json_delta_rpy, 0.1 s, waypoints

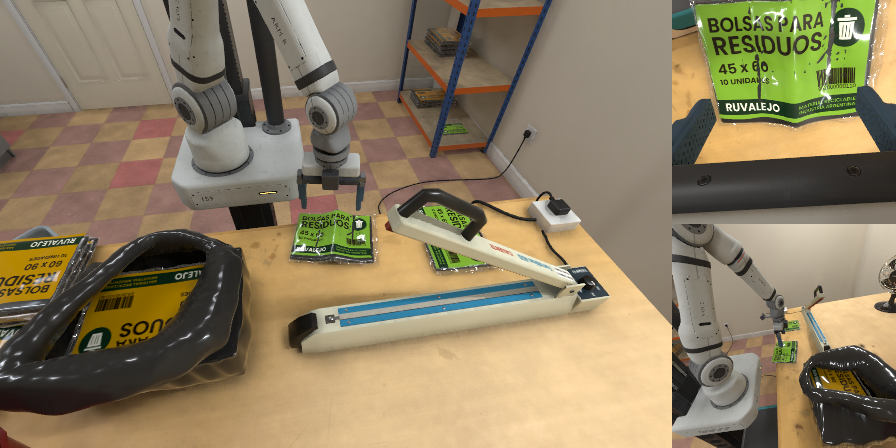R 311 263 118, 0 -1 -100, 19 98 -1, 110. Camera 813 194 605, -66 11 -74, 15 99 0

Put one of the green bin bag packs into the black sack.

{"arm": {"position": {"x": -3.1, "y": 5.2, "z": -44.4}, "rotation": {"roll": -0.1, "pitch": 0.0, "yaw": -1.0}}}
